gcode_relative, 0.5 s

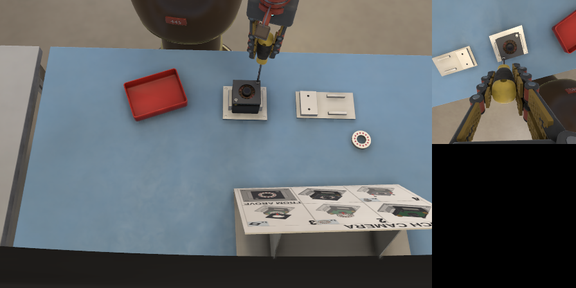R 392 250 233, 0 1 -100, -14 -99 -1, 30. Base. Camera 934 202 1029, -35 -3 -94, -13 99 1

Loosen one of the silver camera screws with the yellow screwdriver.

G91 G1 X-0.6 Y-0.1 Z6.7 A0.4 B0.1 C-49.7 S0.0
